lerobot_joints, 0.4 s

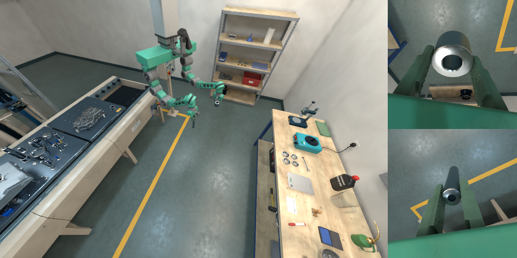R joints -5 6 44 76 107 163 100, 523 -186 369, 14 3 -99, 20 -98 0, 24. L joints -4 -2 66 50 107 154 30, 511 226 335, -1 12 -99, -100 -7 0, 57. Torso joints 569. Base. Camera 1102 -835 1299, -42 47 -78, 73 69 3
{"right_j1.pos": -4.8, "right_j2.pos": 6.0, "right_j3.pos": 44.4, "right_j4.pos": 75.9, "right_j5.pos": 107.4, "right_j6.pos": 163.5, "right_j7.pos": 100.3, "right_grip.pos": 23, "left_j1.pos": -4.4, "left_j2.pos": -1.9, "left_j3.pos": 66.0, "left_j4.pos": 50.4, "left_j5.pos": 107.0, "left_j6.pos": 154.4, "left_j7.pos": 29.9, "left_grip.pos": 55, "t1.pos": 569.1, "forward.pos": 0.0, "left.pos": 0.0, "turn_left.pos": 0.0}

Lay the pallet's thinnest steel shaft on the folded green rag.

{"right_j1.pos": -4.7, "right_j2.pos": 6.0, "right_j3.pos": 44.7, "right_j4.pos": 75.7, "right_j5.pos": 107.3, "right_j6.pos": 163.6, "right_j7.pos": 100.1, "right_grip.pos": 0, "left_j1.pos": -4.5, "left_j2.pos": -1.7, "left_j3.pos": 66.2, "left_j4.pos": 50.1, "left_j5.pos": 106.8, "left_j6.pos": 154.6, "left_j7.pos": 29.8, "left_grip.pos": 46, "t1.pos": 569.5, "forward.pos": 10.5, "left.pos": 23.1, "turn_left.pos": 0.9}
